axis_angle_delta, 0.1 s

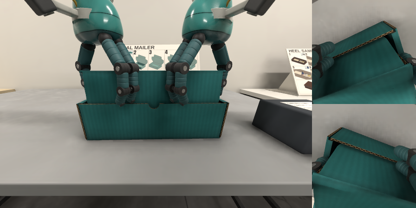R 394 -88 105, 1 -1 -100, -42 91 -1, 90, tips 0 -56 145, 12 48 147, -12 53 146. L 393 99 105, 0 1 -100, 46 89 1, 88, tips 0 56 145, 12 -47 147, -12 -51 147. Base. Head 0 19. Camera 189 0 151, 95 0 -33, 0 -100 0

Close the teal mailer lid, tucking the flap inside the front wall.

right position: 0.0 0.3 0.1; rotation: -0.64 -0.44 0.63 0.7; gripper: 7.4; thumb: 0.0 1.0 0.1; index: 0.0 -0.1 0.0; middle: 0.0 -0.3 0.1
left position: 0.0 -0.3 0.0; rotation: 0.10 -0.02 -0.99 0.5; gripper: 7.1; thumb: 0.0 -1.3 0.1; index: 0.0 0.4 0.0; middle: 0.0 0.6 0.0
base: 0.0 0.0 0.0
head: 0.1 0.0
